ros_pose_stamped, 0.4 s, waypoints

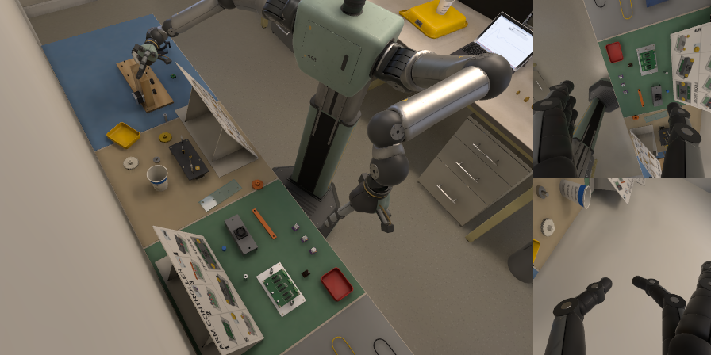R 431 -629 1125, 85 53 5, -25 31 92, 28, tips 0 -24 145, 23 102 129, 0 22 146, -23 103 129. L 560 362 1327, 0 0 -100, 77 -63 0, 126, tips 0 76 145, 23 -74 147, 0 -74 147, -23 -74 147. Base. Camera 1072 377 2160, -47 -27 -84, -60 79 8
right_pose: {position: {x: 0.4309, y: -0.6294, z: 1.1250}, orientation: {x: 0.203, y: 0.658, z: 0.550, w: 0.473}}
right_gripper: {position: 0.0281}
right_thumb: {thumb_x: 0.0000, thumb_y: -0.0235, thumb_z: 0.1446}
right_index: {index_x: 0.0230, index_y: 0.1024, index_z: 0.1293}
right_middle: {middle_x: 0.0000, middle_y: 0.0222, middle_z: 0.1462}
right_ring: {ring_x: -0.0230, ring_y: 0.1026, ring_z: 0.1292}
left_pose: {position: {x: 0.5597, y: 0.3624, z: 1.3272}, orientation: {x: 0.904, y: 0.428, z: 0.000, w: 0.001}}
left_gripper: {position: 0.1261}
left_thumb: {thumb_x: 0.0000, thumb_y: 0.0757, thumb_z: 0.1449}
left_index: {index_x: 0.0230, index_y: -0.0741, index_z: 0.1465}
left_middle: {middle_x: 0.0000, middle_y: -0.0741, middle_z: 0.1465}
left_ring: {ring_x: -0.0230, ring_y: -0.0741, ring_z: 0.1465}
base: {forward: 0.0000, left: 0.0000, turn_left: 0.000}

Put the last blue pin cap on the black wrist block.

right_pose: {position: {x: 0.5374, y: -0.5410, z: 1.1040}, orientation: {x: 0.265, y: 0.686, z: 0.632, w: 0.243}}
right_gripper: {position: 0.0283}
right_thumb: {thumb_x: 0.0000, thumb_y: -0.0235, thumb_z: 0.1444}
right_middle: {middle_x: 0.0000, middle_y: 0.0223, middle_z: 0.1462}
right_ring: {ring_x: -0.0230, ring_y: 0.1027, ring_z: 0.1293}
left_pose: {position: {x: 0.5594, y: 0.3627, z: 1.3271}, orientation: {x: 0.904, y: 0.429, z: 0.000, w: 0.001}}
base: {forward: 0.0001, left: 0.0000, turn_left: 0.000}
